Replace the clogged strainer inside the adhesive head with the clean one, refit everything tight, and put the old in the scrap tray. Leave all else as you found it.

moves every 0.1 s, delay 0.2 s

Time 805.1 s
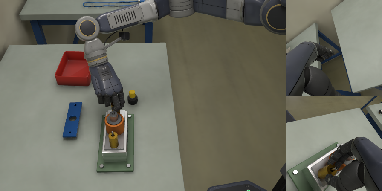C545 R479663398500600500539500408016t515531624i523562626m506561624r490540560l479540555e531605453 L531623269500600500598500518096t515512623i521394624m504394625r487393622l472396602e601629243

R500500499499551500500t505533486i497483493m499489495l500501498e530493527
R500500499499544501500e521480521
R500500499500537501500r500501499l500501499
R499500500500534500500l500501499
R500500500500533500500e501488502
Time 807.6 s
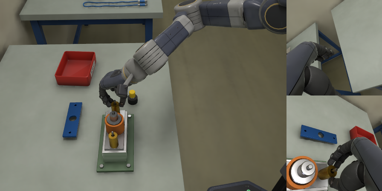C545 R479663398500600500410500544021t506528624i524563625m506565624r490543556l478542551e540621456 L531624268500600500598500518096t515512623i521394624m504394625r487393622l472396602e601629243

Rt507496500r500499504l500499504
Rt505500500m500501500r500498507l501497504
Rl501498505
R500492501500499500500t501493500i500509500m500509500
R499478501500498500500t501488500i500514500m500513500r500500502
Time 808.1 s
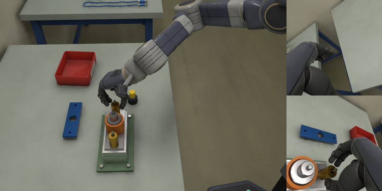C545 R479663398500600500410500544030t514523624i524569625m506569625r490540563l478539556e540621456 L531623268500600500598500518096t515512623i521394624m504394625r487393622l472396602e601629243

R490472502500496500500m500512500l500500502
R475478504500492500500r500500501e491483501
R463493506500487500500e494487501
R457510507500484500500l501500500e497496499
R456524507499482500500e498503496
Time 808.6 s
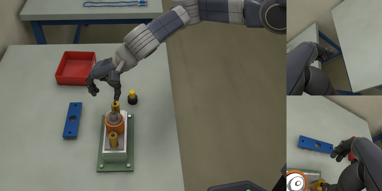C545 R468653399500600500405500532055t515512624i524582625m506582625r490540566l478539560e537614456 L531623268500600500598500518096t515512623i521394624m504394625r487393622l472396602e601629243

R459533507499482501500e497507493
R463535507500484501500
R467533506500487501500
R474526504500491501500
R484516503500495501500
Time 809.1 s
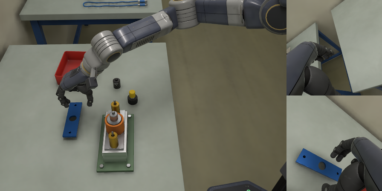C545 R445670402501600500400501502056t515511624i524582625m506582625r490540566l479539559e534617451 L531623268500600500598500518096t515512623i521394624m504394625r487393622l472396602e601629243

R493508502
R499503501
hold
hold
hold
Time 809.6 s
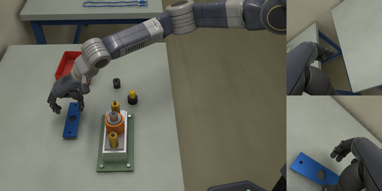C545 R441674403500600500400500497056t515511624i524582625m506582625r490540566l479539559e533618449 L531623268500600500598500518096t515512623i521394624m504394625r487393622l472396602e601629243

R501500500
R501501500
R501509500
R502517501
R502520501
R501519500e500506495
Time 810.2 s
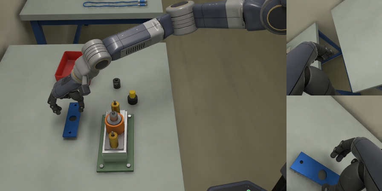C545 R441678403500600500400500497056t515511624i524582625m506582625r490540566l479539559e533620448 L531623268500600500598500518096t515512623i521394624m504394625r487393622l472396602e601629243

R501515500500500501500e499503496
R501510500
R501504500
hold
hold
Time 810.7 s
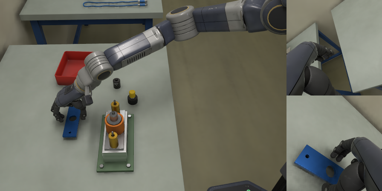C545 R441686403500600500400500497056t515511624i524582625m506582625r490540566l479539559e533623446 L531623268500600500598500518096t515512623i521394624m504394625r487393622l472396602e601629243

Rt500506500i500495500m500495500
hold
Ri500495500
Rt500504500i500495500m500495500
Rt500504500i500496500m500495500
Rt500499500i500496500
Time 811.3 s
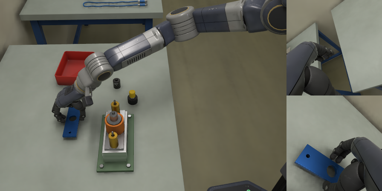C545 R441686403500600500400500497046t515517624i524577625m506578625r490540566l479539559e533623446 L531623268500600500598500518096t515512623i521394624m504394625r487393622l472396602e601629243

Ri500496500m500499500
Rt501507499i500498500m500497499
Rt501517497i499495499m500494498r500500497l500500498
Rt502524495i499493498m500491497
Ri499491498r500500497l501500497
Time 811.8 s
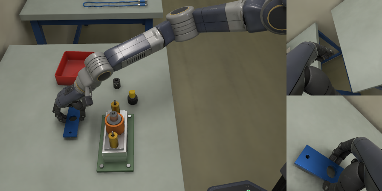C545 R441686403500600500400500497041t515517624i524573625m506574625r490540566l479539559e533622446 L531623268500600500598500518096t515512623i521394624m504394625r487393622l472396602e601629243

Ri499489498m499489497r500500497l501501497
hold
Rr500500497l500500498
Ri499490498r500500497l500500498
R501495500
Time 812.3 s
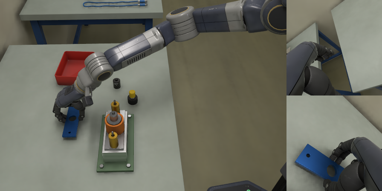C545 R441686403500600500400500497039t515520624i524573625m506573625r490540561l479540555e533623446 L531623268500600500598500518096t515512623i521394624m504394625r487393622l472396602e601629243

R502488500r500501497l500501498
R507477497
R517467492
R526462487r500501499l500501499e504489514
R531461484e504489513
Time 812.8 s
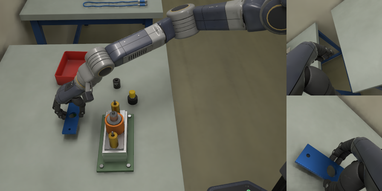C545 R444677401499600500400499497039t515519624i524573625m506573625r490541557l478541552e535620450 L531624268500600500598500518096t515512623i521394624m504394625r487393622l472396602e601629243

R534462482e503489511
R534462482t501521495r500501499l500501499e501488508
R535464481e499488505
R536465480e497488503
R537473480e496491500
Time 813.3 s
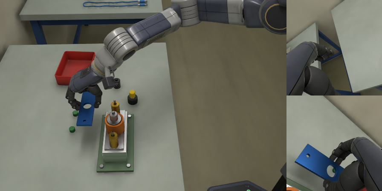C545 R462656392499600500400499497039t515520624i524573625m506573625r490542556l478542551e537614456 L531623268500600500598500518096t515512623i521394624m504394625r487393622l472396602e601629243

R537486480e497498498
R530497484e498502497
R519504490e499504497
R509505495e500503499
hold
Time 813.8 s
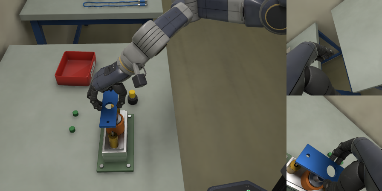C545 R479650383499600500400499498039t515520624i524573625m506573625r490542556l478542551e536613456 L531623268500600500598500518096t515512623i521394624m504394625r487393622l472396602e601629243

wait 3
R501499501
R501500501
hold
R501499501
Rt500521495m500490497r499501500
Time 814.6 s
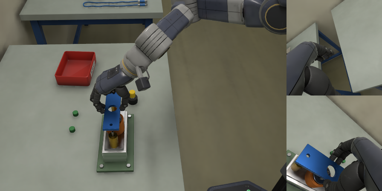C545 R479651383500600500400500497039t515520624i524573625m506573625r490542556l478542551e536614456 L531623268500600500598500518096t515512623i521394624m504394625r487393622l472396602e601629243

hold
R501500500
R501503500
R501507500499499500500
R501510501
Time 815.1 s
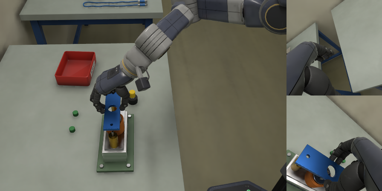C545 R479652383500600500400500497039t514520624i524573625m506573625r490543556l478542551e536614456 L531623268500600500598500518096t515512623i521394624m504394625r487393622l472396602e601629243

R502512501
R502513500
R501512500
R501510500
R501507501
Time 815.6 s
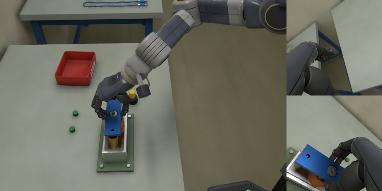C545 R479658383500600499400500497039t514520624i524573625m506573625r489543556l478542551e538618456 L531623268500600500598500518096t515512623i521394624m504394625r487393622l472396602e601629243

R501504501
hold
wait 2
Rt501511498i499495499m500495499
Rt500501500i500500501m500500501
Rt500499500i500502500m500502500
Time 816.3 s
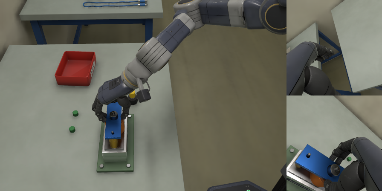C545 R479660383499600499400499497039t514519624i524573625m506573625r489543556l478542551e539619456 L531623268500600500598500518096t515512623i521394624m504394625r487393622l472396602e601629243

Rt500498500i500503500m500503500
Rt500497500i500504500m500504500
Rt500493500i500506500m500508501r500499502l500499501
Ri500505500m500509501r500500504l501498505
Rt501496500i500504500m500509501r500499505l500499503
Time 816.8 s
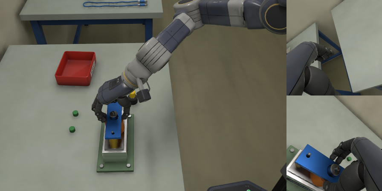C545 R479661383500600499400499496047t514515624i523578625m506576624r490543556l478542551e539619456 L531623268500600500598500518096t515512623i521394624m504394625r487393622l472396602e601629243

Rm500503500r500499503l501498505
Rm500499500r501497504l500500503
R501491500t500511500i500491500m500491500r500498505l501499505e496493500
R500478500500499500500t500512500i500488500m500488500e493486501
R495472502t500507500i500493500m500492500l501499502e492483501
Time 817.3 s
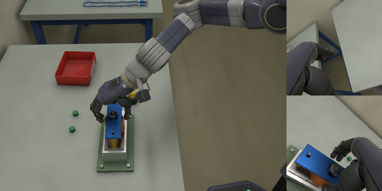C545 R479659383500600499400500496054t515512624i524581625m506582625r490540563l478540557e539618456 L531623268500600500598500518096t515512623i521394624m504394625r487393622l472396602e601629243

R487474505500498500500t500505499m500498499
R475484509500497500500t500501500i500498500m500497500
R463499513500497500500t500502500
R459515515500496500500t500503500i500496500m500497500
R462527514500495500500t501513497i499493498m500494498r500501498l500500498e497506493
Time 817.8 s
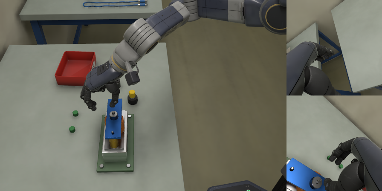C545 R468650386500600500400500492034t515522624i524571625m506572625r490540566l479539560e535612456 L531623268500600500598500518096t515512623i521394624m504394625r487393622l472396602e601629243

R465534513500495501500t500502500i500499500m500499500r500501500l501500500e497508492
R468538511500496501500t500498501i500502500r500500501l500500501e497512489
R472537510500496501500l500500501e495512486
R475534509500497501500e494510485
R480527508
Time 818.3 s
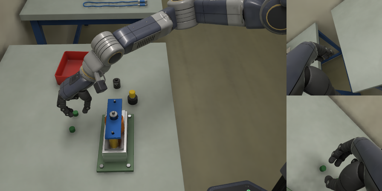C545 R450666392501600500401501484029t515526624i523569625m506570625r490540566l479539560e533615452 L531623268500600500598500518096t515512623i521394624m504394625r487393622l472396602e601629243

R488517505500499501500t500499500
R495508502
hold
hold
hold
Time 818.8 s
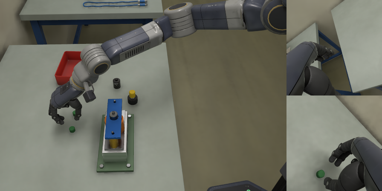C545 R441677395500600500402500481032t515523624i523570625m506570625r490540566l478539560e531619446 L531623268500600500598500518096t515512623i521394624m504394625r487393622l472396602e601629243

R501500501
R501505500
R501514500
R502519499
R502520499
R501517500
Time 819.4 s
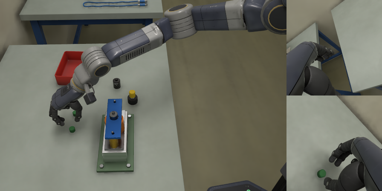C545 R441681395500600500402500482032t515523624i523570625m506570625r490540566l478539560e532622445 L531623268500600500598500518096t515512623i521394624m504394625r487393622l472396602e601629243

R501512501
R501506501
R501502500
hold
hold
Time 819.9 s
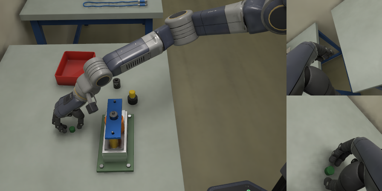C545 R441688395500600500402500482032t515523624i523570625m506570625r490540566l478539560e532624443 L531623268500600500598500518096t515512623i521394624m504394625r487393622l472396602e601629243

Rt500505500i500496500m500495500
hold
Rt500505500i500496500
Rt500504500i500496500m500495500
Rt500504500i500496500m500495500
Rt500504500i500496500
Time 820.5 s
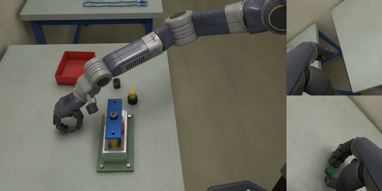C545 R441688394500600500402500482021t515529624i523566625m506564625r490540566l478539560e532624443 L531623268500600500598500518096t515512623i521394624m504394625r487393622l472396602e601629243

Rt500504500i500496500m500495500
Rt500504500i500496500m500495500
Rt500499500i500495500m501500500
Rt500504499i500499500m500498499
Rt501512496i499497498m500496497r500501498l501500498
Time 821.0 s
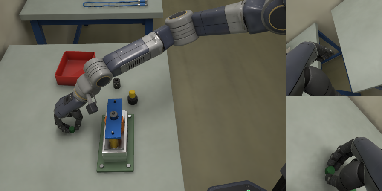C545 R441688394500600500402500482014t515531625i524561626m506559626r490540566l478539560e532624443 L531623268500600500598500518096t515512623i521394624m504394625r487393622l472396602e601629243

Rt502518495i499496498m499493497r500500497
Rt501513496m500494498l501500497
R502495500r500500497
R502487500i499493498r500500497l501500497e496492503
R506477496500498500500m499493497
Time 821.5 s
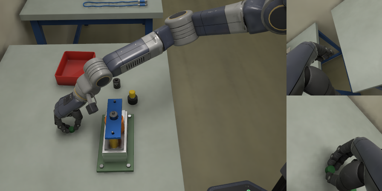C545 R442687394500600500402500482011t516534624i524561625m507560626r490540563l479539557e532624443 L531624268500600500598500518096t515512623i521394624m504394625r487393622l472396602e601629243

R515467491500497500500r500500497l500500498
R523461485500495500500i499494498l500500498
R528459481500493500500t501512496r500501497l500500498e502486513
R531461479500492500500t501514496i499493498m500493497l500501498
R533464477500492499500t501516494i498492497m500492496r500501498
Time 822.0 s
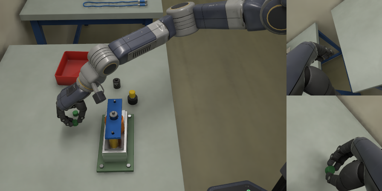C545 R451670388499600500403499474011t516534624i524561625m506559625r490540559l479539553e534618450 L531623268500600500598500518096t515512623i521394624m504394625r487393622l472396602e601629243

R536468475500492499500r500501498l500501499
R538473473500492499500l500501499e498490504
R538480473500493499500t501516495r500501499e497492501
R537488475500494500500e497497498
R531496480500496500500
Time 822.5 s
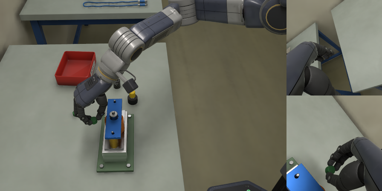C545 R468654376500600500408500461010t516534624i523561625m506559625r490541557l478541552e534613453 L531624268500600500598500518096t515512623i521394624m504394625r487393622l472396602e601629243

R520501487r499502499l500501499
R510502493
hold
hold
hold
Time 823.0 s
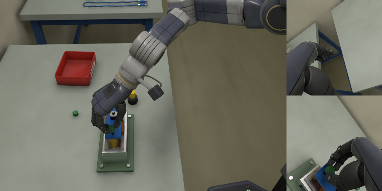C545 R480653368500600500410500457011t516534624i523561625m506559625r490543556l478542551e533614452 L531623268500600500598500518096t515512623i521394624m504394625r487393622l472396602e601629243

R501502501
R501506501
R501508501
R501507501
R501507501499500500500
R501506501
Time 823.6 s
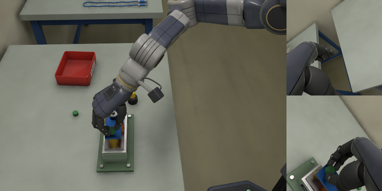C545 R480656368500600500410500457011t516534624i523561625m506559625r490543556l478542550e534615452 L531623268500600500598500518096t515512623i521394624m504394625r487393622l472396602e601629243

R501504501
hold
hold
R501500501
R501497501
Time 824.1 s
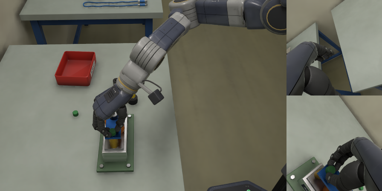C545 R480657368500600499410499457010t515534624i523560625m506558624r490543556l478542551e535617453 L532623268500600500598500518096t515512623i521394624m504394625r487393622l472396602e601629243

R501497501
R501497501
R501497501500500500500
hold
Rt500512496i499494498m500495498
Rt500504499i500498500m500498500
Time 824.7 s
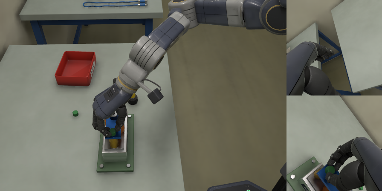C545 R480657368500600499410500457011t516534624i523561625m506559625r490543556l478542550e534616453 L531623268500600500598500518096t515512623i521394624m504394625r487393622l472396602e601629242

Rt500499500i500501500m500501500
Rt500498500i500502500m500502500
Rt500497499i500503499m500503499
Rt500496500i500504500m500504500
R501500500t500492500i500508500m500509500r500498504l501498504
Ri500506500l500499503
Ri500504500r500498507l501498506
